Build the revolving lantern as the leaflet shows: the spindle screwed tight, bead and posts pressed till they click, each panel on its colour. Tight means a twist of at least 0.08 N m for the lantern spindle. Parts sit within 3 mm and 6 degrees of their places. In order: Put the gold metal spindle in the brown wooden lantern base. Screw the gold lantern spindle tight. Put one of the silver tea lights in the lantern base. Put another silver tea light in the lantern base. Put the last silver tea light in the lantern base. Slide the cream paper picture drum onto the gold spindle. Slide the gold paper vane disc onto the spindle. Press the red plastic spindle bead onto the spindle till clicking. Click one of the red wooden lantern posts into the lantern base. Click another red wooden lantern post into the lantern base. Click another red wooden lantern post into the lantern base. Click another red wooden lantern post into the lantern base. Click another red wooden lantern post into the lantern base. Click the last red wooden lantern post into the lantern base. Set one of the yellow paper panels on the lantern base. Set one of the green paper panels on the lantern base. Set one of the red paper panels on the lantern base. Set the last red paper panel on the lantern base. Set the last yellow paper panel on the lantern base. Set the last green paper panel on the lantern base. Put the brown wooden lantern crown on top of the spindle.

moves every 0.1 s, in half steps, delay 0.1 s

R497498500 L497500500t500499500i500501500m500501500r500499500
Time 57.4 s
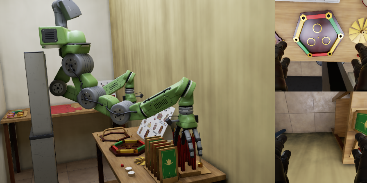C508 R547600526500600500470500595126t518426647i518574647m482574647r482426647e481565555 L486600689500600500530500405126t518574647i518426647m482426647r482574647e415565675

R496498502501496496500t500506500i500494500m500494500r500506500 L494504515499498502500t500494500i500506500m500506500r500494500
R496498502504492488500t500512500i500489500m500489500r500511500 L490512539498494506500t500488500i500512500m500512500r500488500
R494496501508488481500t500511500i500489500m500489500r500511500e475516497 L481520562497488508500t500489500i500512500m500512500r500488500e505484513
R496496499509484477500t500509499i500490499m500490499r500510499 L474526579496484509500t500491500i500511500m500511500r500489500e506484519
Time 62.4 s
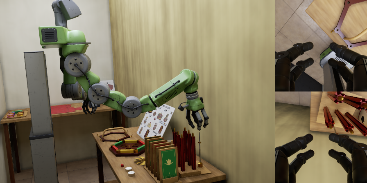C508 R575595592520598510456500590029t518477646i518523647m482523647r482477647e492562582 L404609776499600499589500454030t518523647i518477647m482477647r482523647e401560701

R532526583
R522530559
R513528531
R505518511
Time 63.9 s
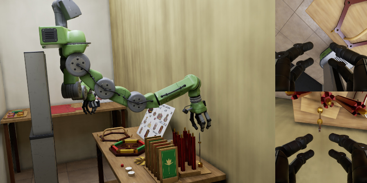C508 R582603608520597510456500590029t518477646i518523647m482523647r482477647e495560589 L404609776499600499589500454030t518523647i518477647m482477647r482523647e401560701

R497520493
R496540488
R494554488
R497556493
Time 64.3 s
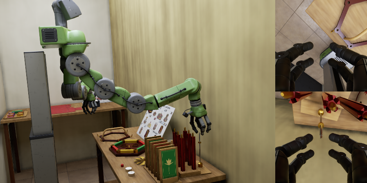C508 R582610607520597510456500590029t518477646i518523647m482523647r482477647e494562588 L404609776499600499589500454030t518523647i518477647m482477647r482523647e401560701

R496558495
R495552497
R496542499
R497530500
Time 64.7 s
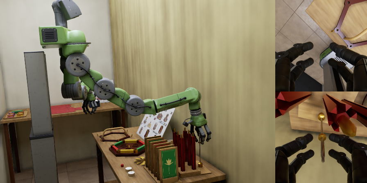C508 R581622607520597510456500590029t518477646i518523647m482523647r482477647e493564588 L404609776499600499589500454030t518523647i518477647m482477647r482523647e401560701

R498516499
R498508499
R498504499
hold
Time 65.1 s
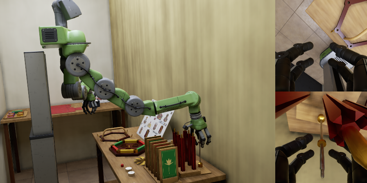C508 R581625607520597510456500590029t518477646i518523647m482523647r482477647e492565588 L404609776499600499589500454030t518523647i518477647m482477647r482523647e401560701

hold
R500500500
R502502501
R500500503
hold
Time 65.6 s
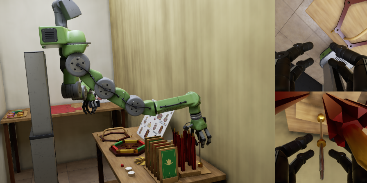C508 R582625608520597510456500590029t518477646i518523647m482523647r482477647e493564588 L404609776499600499589500454030t518523647i518477647m482477647r482523647e401560701

R498498499
hold
Rt500502500i500497500m500497500r500503500
Rt500504500i500495500m500495500r500505500
hold
Rt500504500i500495500m500495500r500505500
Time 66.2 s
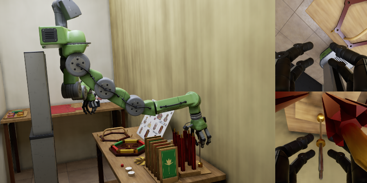C508 R582625608520597510456500590022t518481646i518519647m482519647r482481647e493564588 L404609776499600499589500454030t518523647i518477647m482477647r482523647e401560701

Rt500504500i500495500m500495500r500505500
Rt500504500i500495500m500495500r500505500
Rt500504500i500495500m500495500r500505500
Rt500504500i500495500m500495500r500505500
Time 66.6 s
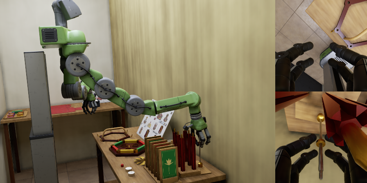C508 R582625608520597510456500590012t518486646i518514647m482514647r482486647e493564588 L404609776499600499589500454030t518523647i518477647m482477647r482523647e401560701

Rt500504500i500495500m500495500r500505500
Rt500504500i500495500m500495500r500505500
Rt500504500i500495500m500495500r500505500
Rt500502501i500499500m500495500r500505500
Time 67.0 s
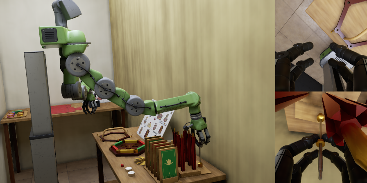C508 R582625608520597510456500590003t518490647i518509647m482508647r482492647e493564588 L404609776499600499589500454030t518523647i518477647m482477647r482523647e401560701

Rt500502499i500494497m500496498r500504498
Rt500506497i500489495m500492495r500508495
Ri500488494m500491494r500509494
Rt500508496i500488495m500490495r500510495
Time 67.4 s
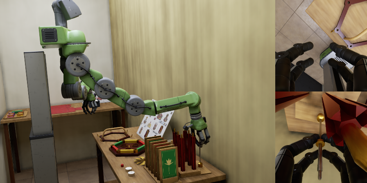C508 R582625608520597510456500590001t518490646i518508646m482506645r482494645e493564588 L404609776499600499589500454030t518523647i518477647m482477647r482523647e401560701

R500496497m500490496r500510496
R500488497t500508497
R498478496
R497468498
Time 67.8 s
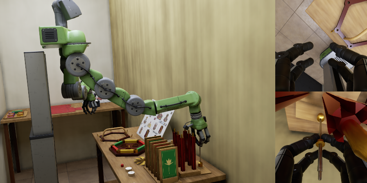C508 R582623607520597510456500590001t518491646i518508646m482506646r482494646e493564588 L404609776499600499589500454030t518523647i518477647m482477647r482523647e401560701

R498460499
R498456499
R498460499
R500474497
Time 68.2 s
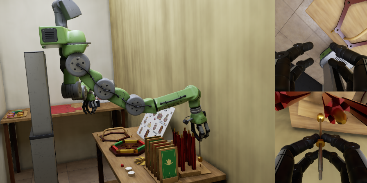C508 R582615607521597510456500590001t518491646i518508647m482506646r482494646e493563588 L404609776499600499589500454030t518523647i518477647m482477647r482523647e401560701

hold
hold
hold
R495490511499486502500
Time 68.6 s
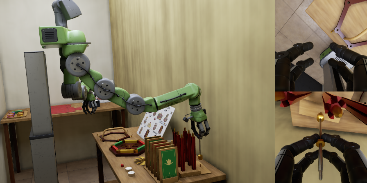C508 R582614607520597510456500590001t518491646i518508647m482506646r482494646e494563588 L404609776499600499589500454030t518523647i518477647m482477647r482523647e401560701

R489480526499470502500
R481472541499456502500
R474470548499446502500
R471468548499440502500
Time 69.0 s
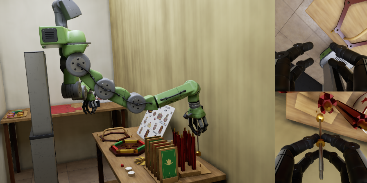C508 R578609616516598514431500572001t518491646i518508647m482506646r482494646e494561591 L404609776499600499589500454030t518523647i518477647m482477647r482523647e401560701

R470466550499438502500
R468470549499438502500
R465474544499438502500
R460476543499436502500
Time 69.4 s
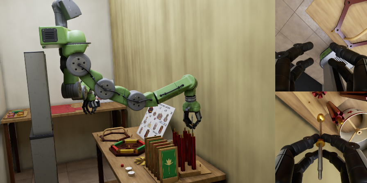C508 R571603626507598518406500534001t518491646i518508647m482506646r482494646e494558595 L404609776499600499589500454030t518523647i518477647m482477647r482523647e401560701

R459476542499436502500
R456478542499438502500
R455480540499438502500
R454484538500436503500
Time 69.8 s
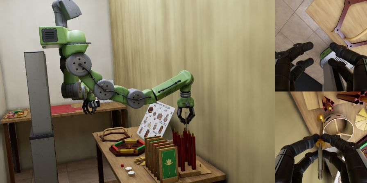C508 R562598636498598518401500488001t518491646i518508647m482506646r482494646e493556599 L404609776499600499589500454030t518523647i518477647m482477647r482523647e401560701

R454488538502436501500
R450488536500438500500
R446488535500438500500
R444490534500436500500
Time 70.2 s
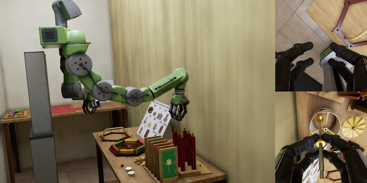C508 R551596644490598516417500445001t518491646i518508647m482506646r482494646e490555604 L404609776499600499589500454030t518523647i518477647m482477647r482523647e401560701

R444494534499436502500
R444496534500438503500
R445498533500438503500
R445500533502436501500
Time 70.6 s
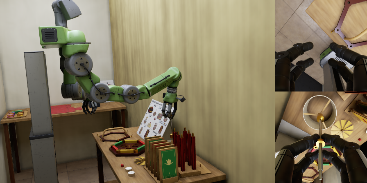C508 R539595651483598509451499413001t518491646i518508647m482506646r482494646e485552609 L404609776499600499589500454030t518523647i518477647m482477647r482523647e401560701

R448502532500438500500
R447506531500438500500
R445508530500438503500
R445510530500438503500
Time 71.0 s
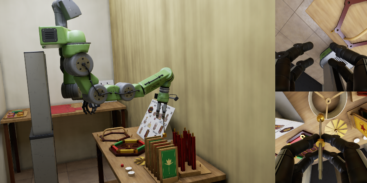C508 R528597658480598500496499400001t518491646i518508647m482506646r482494646e479549613 L404609776499600499589500454030t518523647i518477647m482477647r482523647e401560701

R444510532502438501500
R443510533502438501500
R442512530499438502500t500508496i500489496
R442512530499438502500
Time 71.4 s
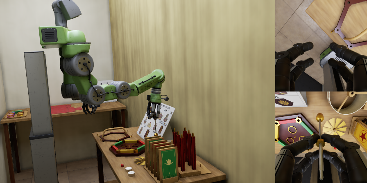C508 R516600665482598491541500409001t518491646i518508647m482506646r482494646e472547618 L404609776499600499589500454030t518523647i518477647m482477647r482523647e401560701

R444514532500438503500
R442514530502438501500
R442514530500438500500
R439518531499438502500
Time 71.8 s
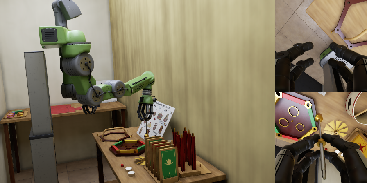C508 R504603672487598483578500437001t518491646i518508647m482506646r482494646e465547622 L404609776499600499589500454030t518523647i518477647m482477647r482523647e401560701

R440518534499438502500
R441520532500440500500
R443522529502440501500
R443524529500438500500
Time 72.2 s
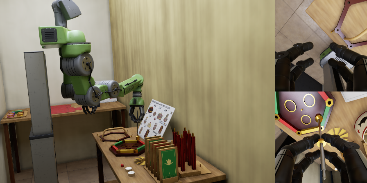C508 R492608679495597478598500479001t518491646i518508647m482506646r482494646e457547625 L404609777499600499589500454030t518523647i518477647m482477647r482523647e401560701

R445522530500440500500
R451518524500448500500
R461516517500460500500
R474516509502476501500
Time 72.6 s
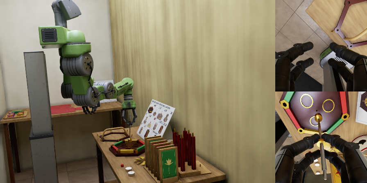C508 R482613685504597477598500518001t518491646i518508647m482506646r482494646e450549627 L404609776499600499589500454030t518523647i518477647m482477647r482523647e401560701

R489516502502488501500e495492504 Le500502503
R496512499
R496508499500498500500
hold
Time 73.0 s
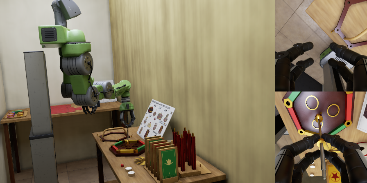C508 R480616686505597477597501523001t518491646i518508647m482506646r482494646e449548628 L404609776499600499589500454030t518523647i518477647m482477647r482523647e401560701

R497500498
hold
hold
hold
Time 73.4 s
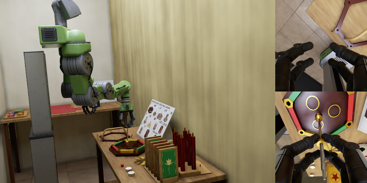C508 R480616686505597477597501524001t518491646i518508647m482506646r482494646e449548628 L404609776499600499589500454030t518523647i518477647m482477647r482523647e401560701

R503500500
R506502502
R506502502
R506502502501500498500t500507497i500488494
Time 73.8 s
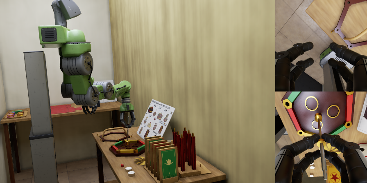C508 R481617686505597477597501523001t518491646i518508647m482506646r482494646e450548629 L404609776499600499589500454030t518523647i518477647m482477647r482523647e401560701

R506502502
hold
hold
R498498499
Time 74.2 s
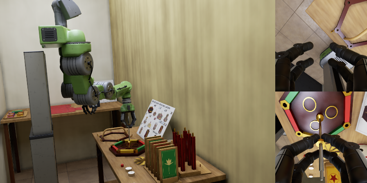C508 R482617687505597477597500523001t518491646i518508647m482506646r482494646e450548629 L404609776499600499589500454030t518523647i518477647m482477647r482523647e401560701

hold
hold
hold
R497498498
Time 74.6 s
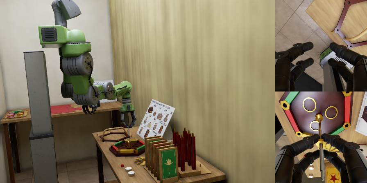C508 R482617687505597477597500523001t518491646i518508647m482506646r482494646e450548629 L404609776499600499589500454030t518523647i518477647m482477647r482523647e401560701

R494498498
hold
R496498499
hold
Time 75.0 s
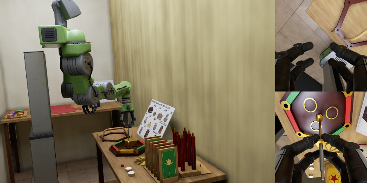C508 R481617687506597478597500523001t518491646i518508647m482506646r482494646e450548629 L404609776499600499589500454030t518523647i518477647m482477647r482523647e401560701

hold
hold
R500500497
R501500496
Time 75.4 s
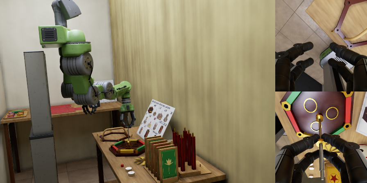C508 R481617687505597477597500523001t518491646i518508647m482506646r482494646e450548630 L404609776499600499589500454030t518523647i518477647m482477647r482523647e401560701

R501502496
R499504494
R499506494
R498508496
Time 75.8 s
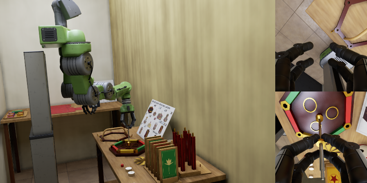C508 R482619687506597478597500523001t518491646i518508647m482506646r482494646e450549629 L404609776499600499589500454030t518523647i518477647m482477647r482523647e401560701

R497506498
R496502499
R498500499
hold
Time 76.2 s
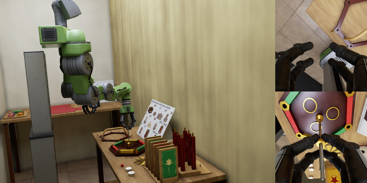C508 R481620687505597477597500524001t518491646i518508647m482506646r482494646e450550629 L404609776499600499589500454030t518523647i518477647m482477647r482523647e401560701

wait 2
R496500499t500509496i500486494m500488495r500512495
R493504500i500485493m500487494r500513494
R493506500
R494508498502504501500
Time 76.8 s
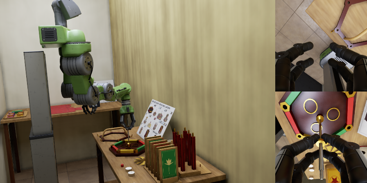C508 R481621687505597477597500523001t518491646i518508647m482506646r482494646e450550630 L404609776499600499589500454030t518523647i518477647m482477647r482523647e401560701

R492504497507526500500
R490502493512554501500
R487502491514582500500
R484502491516602499500
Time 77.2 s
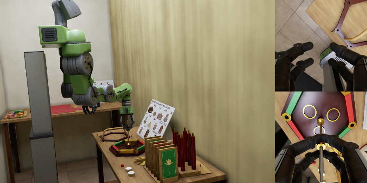C508 R479622688499599484599499487000t519496644i518505646m482506646r482494646e450554626 L404610777499600499589500454030t518523647i518477647m482477647r482523647e401560701

R482502495513610495500
R481504496513610492500
R480504501511612491500
R481502503507612490500
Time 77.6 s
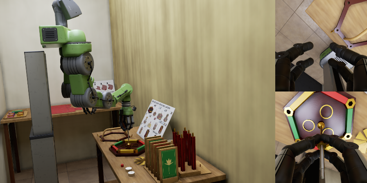C508 R477622689497600497559500419000t519495644i518505645m482506646r482494646e448563619 L405609776499600499589500454030t518523647i518477647m482477647r482523647e401560701

R484502509505612493500
R486502512501612498500
R490500515500610500500
R492502514499610502500
